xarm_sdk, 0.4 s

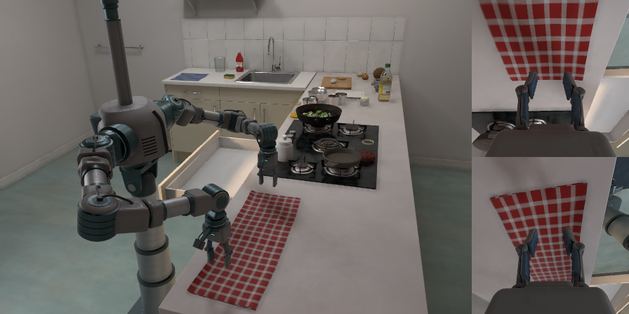R 425 -255 1011, 1 1 -100, -99 13 -1, 46. L 436 264 1012, 1 -1 -100, -100 6 -1, 47. Base. Camera 823 -1124 1792, -32 85 -42, 94 34 -4
right.set_servo_cartesian([424.6, -254.6, 1011.3, -179.7, 0.3, -97.6])
right.set_gripper_position(410)
left.set_servo_cartesian([435.9, 264.4, 1011.6, -179.5, -0.6, -93.7])
left.set_gripper_position(417)
base.move(0.0, 0.0, 0.0)

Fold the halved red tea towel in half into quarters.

right.set_servo_cartesian([402.4, -209.9, 1014.1, -179.3, 2.9, -113.9])
right.set_gripper_position(495)
left.set_servo_cartesian([476.3, 219.7, 1015.9, -180.4, -3.3, -111.0])
left.set_gripper_position(496)
base.move(-0.1, 0.0, 0.0)
